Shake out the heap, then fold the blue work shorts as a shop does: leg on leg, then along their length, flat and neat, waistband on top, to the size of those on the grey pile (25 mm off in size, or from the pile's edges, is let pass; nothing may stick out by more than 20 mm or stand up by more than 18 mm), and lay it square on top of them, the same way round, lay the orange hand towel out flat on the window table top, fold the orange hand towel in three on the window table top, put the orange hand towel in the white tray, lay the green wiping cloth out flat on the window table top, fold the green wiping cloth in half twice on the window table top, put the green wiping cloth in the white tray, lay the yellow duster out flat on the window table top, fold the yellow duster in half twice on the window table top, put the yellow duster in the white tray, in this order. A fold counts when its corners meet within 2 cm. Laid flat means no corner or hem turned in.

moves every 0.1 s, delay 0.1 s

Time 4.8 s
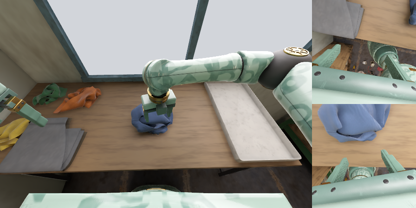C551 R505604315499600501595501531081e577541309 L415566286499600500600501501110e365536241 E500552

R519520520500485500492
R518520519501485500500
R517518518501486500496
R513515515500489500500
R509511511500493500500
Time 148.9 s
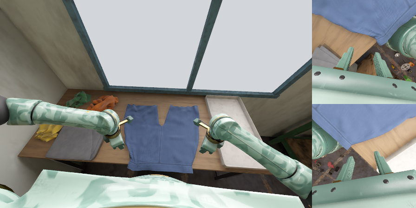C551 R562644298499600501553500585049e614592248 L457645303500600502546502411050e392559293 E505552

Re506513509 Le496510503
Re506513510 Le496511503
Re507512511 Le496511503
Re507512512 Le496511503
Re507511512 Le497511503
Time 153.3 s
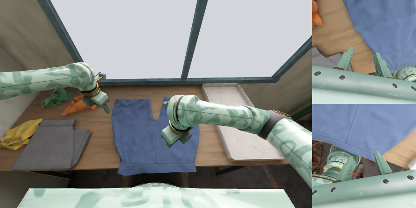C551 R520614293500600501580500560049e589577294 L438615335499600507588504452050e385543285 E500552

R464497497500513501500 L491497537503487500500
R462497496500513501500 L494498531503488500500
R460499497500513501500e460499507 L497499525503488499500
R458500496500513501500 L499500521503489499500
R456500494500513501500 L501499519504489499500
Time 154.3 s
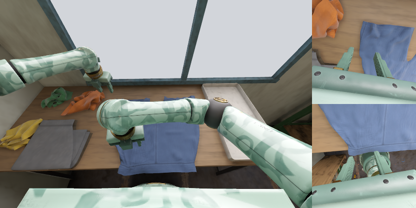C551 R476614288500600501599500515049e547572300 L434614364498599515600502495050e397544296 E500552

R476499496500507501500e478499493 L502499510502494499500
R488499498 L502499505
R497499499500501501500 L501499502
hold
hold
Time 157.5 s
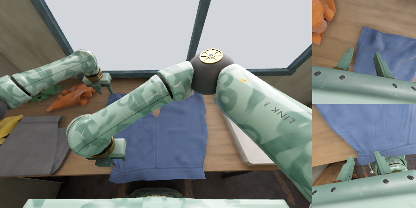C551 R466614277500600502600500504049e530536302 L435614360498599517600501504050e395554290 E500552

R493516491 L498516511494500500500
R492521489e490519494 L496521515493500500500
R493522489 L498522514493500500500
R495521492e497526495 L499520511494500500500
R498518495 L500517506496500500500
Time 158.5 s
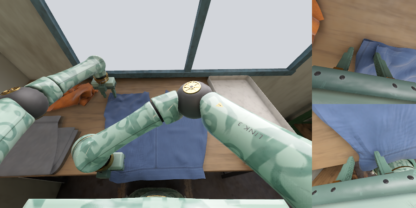C551 R462630271500600500600500504049e526553297 L433631367499600501600501504050e414560299 E500552

R500500500 L500500500
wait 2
R500501500 L500501500
R500502500 L500502499
R500502499 L500502499
R500502499
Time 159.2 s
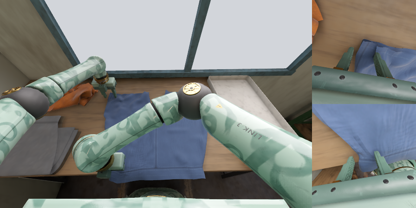C551 R462631271500600500600500504049e526554297 L434631367499600501600501504050e414561299 E500552

R500502500 L499502500499500501500
R500502500
R501502500 L500502499
R500502500 L501501499
hold
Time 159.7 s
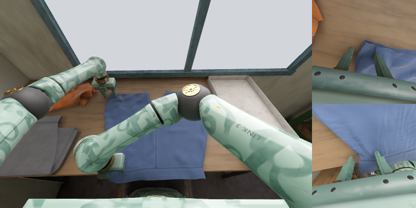C551 R462632271500600500600500504049e526555297 L433632367499600500600501504050e415561299 E500552

R500501499
hold
hold
hold
L500501500
R500501500 L500502500
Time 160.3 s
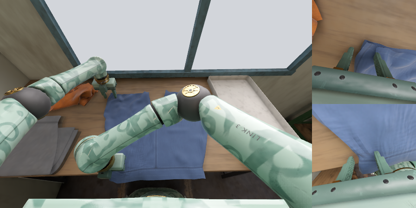C551 R462632271500600500600500504049e526556297 L433632367498600500600502504050e415561299 E500552

R500502500 L500503499
L500503499
L500503500
R500502499 L500503500
hold
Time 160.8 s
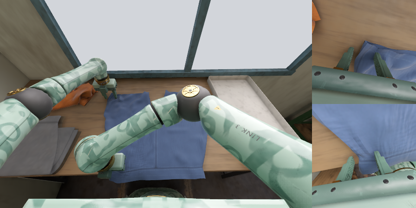C551 R462633271500600500600500504049e526556297 L433633368499600500600501504050e416562299 E500552

hold
R500502500
hold
R500502500500500501500
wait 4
R500502500500500501492 L500503499500500500491
hold
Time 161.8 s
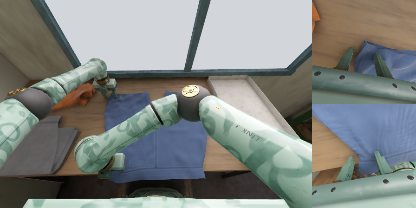C551 R462633271500600501600500505049e526556297 L433633368499600500600501503050e416562299 E500552

L499502500
R500502500 L498502500
hold
L499503499
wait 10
L499502499
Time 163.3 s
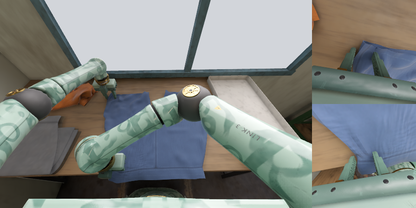C551 R462633271500600501600500505042e526556297 L434633368500600501600500503041e415562299 E500552

hold
R500503500
L499503500
R500502500
hold
hold
L498502499
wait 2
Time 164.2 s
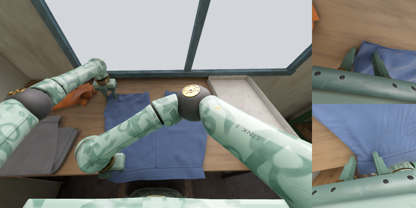C551 R462633271500600501600500505041e526556297 L433633368500600501600500503041e415562299 E500552

L499503499
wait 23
R500503500500500500490 L499502499499499501490
hold
R499502500 L498503500500500501500
R499502500 L498503500
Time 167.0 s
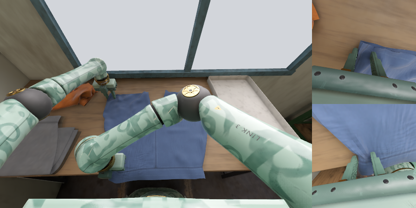C551 R462633271500600501600500505032e526556297 L434633367500600500600500504031e415562299 E500552

R499502500500500501490 L498503499500500501490
R499502500500500501490 L499503500499500501490
hold
hold
R500502500500501500490 L498503499500499501490
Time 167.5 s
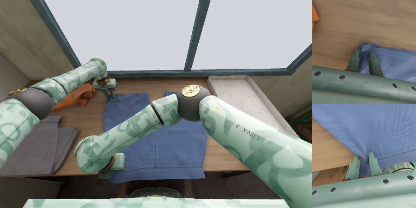C551 R462633271500600501600500505023e526556297 L434633368499600500600501503022e416562300 E500552

R500502500500501500490 L498502499500499501490
hold
L499503500
R499503500500500501493 L499503500500500500493
hold
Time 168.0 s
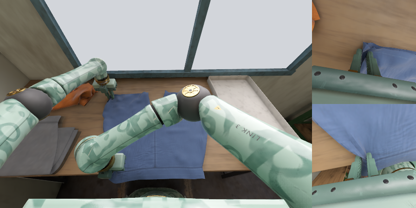C551 R462633271500600501600500504014e526556297 L433633368499600500600501504014e416562299 E500552

R500502500
R500502500500500500500
L499503499500500501495
L499502499
hold
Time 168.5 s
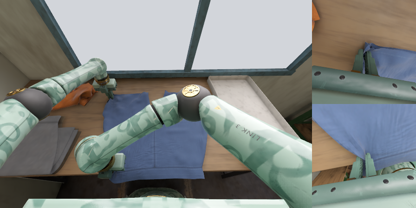C551 R462633271500600501600500505009e526556297 L433633368499600501600501504007e415562299 E500552

L499503500
hold
hold
hold
R500503500
L499502500
R500502500
L499503500
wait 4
L499502500
R500503500
L499503500
R500502500
hold
hold
L499502500
hold
L499503500
hold
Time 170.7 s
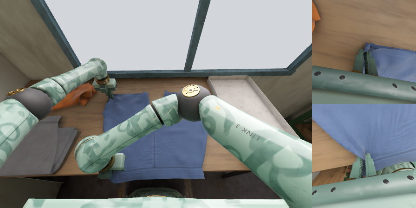C551 R462633271500600501600500505009e526556297 L433633368499600501600501504006e415562299 E500552

hold
R500503500
L499502499
hold
R500502500 L499503500
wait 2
L499503500499500500490
hold
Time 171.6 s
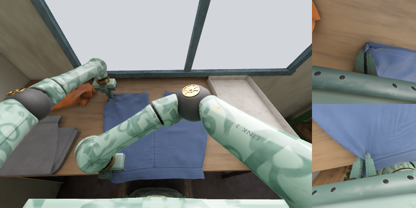C551 R462633271500600501600500505009e526556297 L433633368499600501600501504004e415562299 E500552

hold
L499502500
R500503500
hold
R500502500 L499503500
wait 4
L499502500
hold
R500503500
L499503500
R500502500
hold
hold
L499502500
hold
hold
hold
R500500500
hold
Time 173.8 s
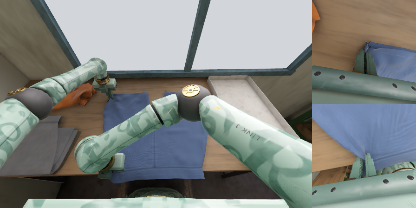C551 R462633271500600501600500505009e526556297 L433633368499600500600501504003e416562299 E500552

hold
hold
R500500500
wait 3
R500500500500500500505
hold
R500500500500500500493
R500500500500500500494
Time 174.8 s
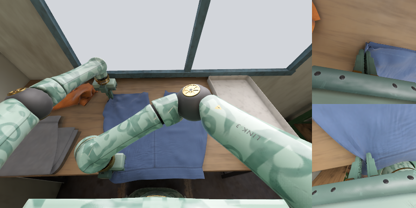C551 R462632271500600501600500504013e526555297 L434633368499600500600501504003e416562299 E500552

R500500500500500500495
hold
hold
hold
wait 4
R500499500 L500498500
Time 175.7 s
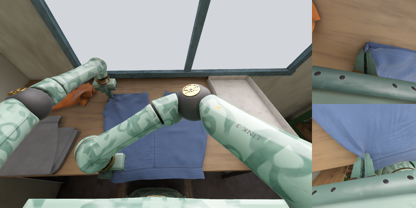C551 R462632271500600501600500504005e526555297 L433633368499600500600501504003e416562299 E500552

R500497500e503506500 L501492500
R501492500e506507501 L503485499501500500500
R502487500 L505479498
R503485499501499500500 L507477498501500500500
R504485499 L509477499502500500500
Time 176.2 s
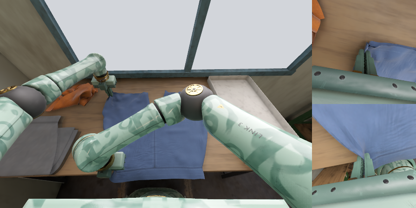C551 R462628271500600501600500505005e528556298 L435626367499600501600501504003e413559299 E500552

R505486500500500500500 L510479500502500500500
R505487500 L511480501502500500500
R505488500 L512481502502500500500
R505488500 L512481501503500500500
R506487500 L512481501503500500500
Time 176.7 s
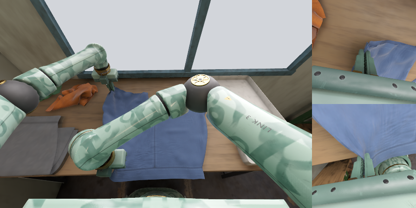C551 R465621272499600501600501505005e530551300 L441615368498600505600502504003e411555299 E500552

R506487500 L510481500502500500500
R505490499 L508484500502500500500
R503493498 L506488500
L503493500
hold
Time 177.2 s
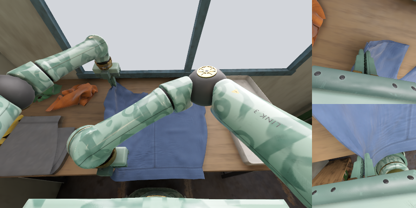C551 R467616271499600501600501505005e532546302 L445607368498600509600502504003e410551300 E500552

hold
hold
R501499499
hold
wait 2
R501499499498500500500 L505495500501500500500
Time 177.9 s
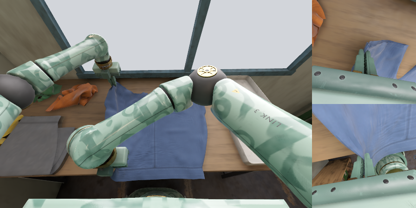C551 R467616271500600501600500505005e532546302 L445607368498600509600502504003e410551300 E500552

R502498499497500500500e505506501 L510489500502500500500
R504497500495500500500 L515480500502500500500
R505497501493500500500 L518473499502500500500
R506497501492500500500 L520471500502500500500
R506497500492500499500 L520473501503500500500
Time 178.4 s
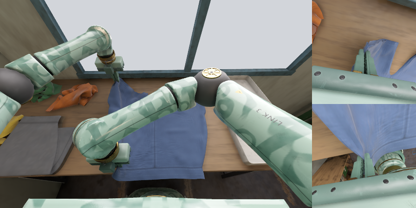C551 R469615272500600493600501505005e535548303 L452598368498599512600501504003e412548301 E500552

R505496500493500499500 L522475501503500500500
R505496500493500500500 L525477499503500500500
R505495499493500500500 L527478499504500500500
R505495499494500500500 L527479500504500500500
R504496499495500500500 L522483500504500500500
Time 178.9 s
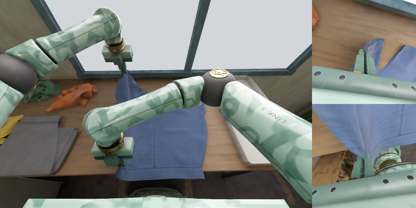C551 R472613272500598479600501505005e540550304 L465586369498598518600501504003e417541304 E500552

R503498499496500499500 L515488500
L508494500
L502497500501500500500
L500499500
hold
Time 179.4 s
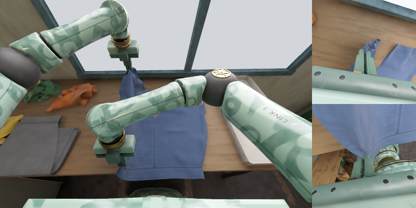C551 R473612272501597475600500505005e542550305 L470582369498598521600501504003e421538306 E500552

hold
hold
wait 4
B500497500
B500488500
R502499500 B501476500
